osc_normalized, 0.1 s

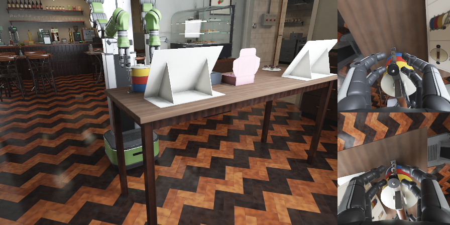R 573 -185 991, 0 0 -100, -98 21 0, 34, tips 18 -25 146, 18 25 147, -18 25 146, -18 -25 146. L 580 6 991, 0 0 -100, 96 -29 0, 34, tips 18 25 147, 18 -25 146, -18 -25 147, -18 25 147. Base. Camera 1823 -597 1160, -82 46 -34, 49 87 -2

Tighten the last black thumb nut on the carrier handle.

[0.021, 0.003, 0.001, 0.001, -0.007, 0.276, 0.45, 0.000, 0.000, 0.000, 0.000, 0.000, 0.000, 0.000, 0.000, 0.000, 0.000, 0.000, 0.000, -0.022, 0.000, 0.003, -0.003, -0.001, 0.326, 0.46, 0.000, 0.000, 0.000, 0.000, 0.000, 0.000, 0.000, 0.000, 0.000, 0.000, 0.000, 0.000, 0.000, 0.000, 0.000]
